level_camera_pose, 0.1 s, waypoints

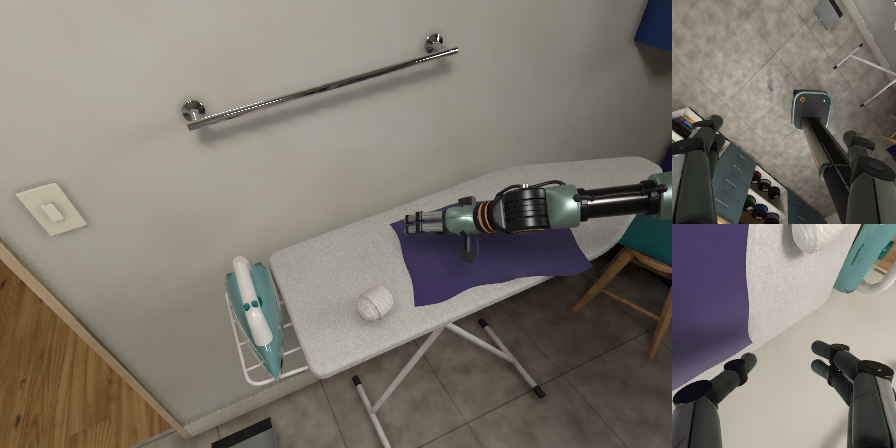R 117 621 631, -67 57 48, -74 -59 -34, 60, tips 0 -39 146, 12 38 146, -12 38 147. L -30 294 -169, 0 100 0, 39 0 92, 126, tips 0 75 145, 12 -74 147, -12 -74 147. Camera 1635, -8 68 73, 99 11 0
R529655408433557548426441466060t500500500i500500500m500500500 L493574208500600500539500592126t500500500i500500500m500500500

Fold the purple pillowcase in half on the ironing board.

R539668411461580546408469475060m500501500 L492574208
